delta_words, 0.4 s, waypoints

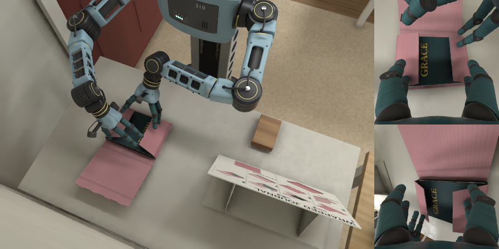R -252 1067 429, 37 89 -27, -79 46 41, 112, tips 19 -66 131, 19 66 131, -19 64 132, -19 -66 131. L -199 1077 511, -34 81 -47, -89 -12 43, 112, tips 19 66 131, 19 -66 131, -19 -64 131, -19 66 131. Base. Camera 1155, -3 92 40, 100 3 0

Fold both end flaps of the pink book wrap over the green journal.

R left 7 down 8 near 9 tipaway 2 cw 3 tipleft 3i500500500m500501500r500500499 L left 7 down 30 away 2 tipnear 7 ccw 3 tipright 5t500500500i500501500m500499500r500500501 B500500500
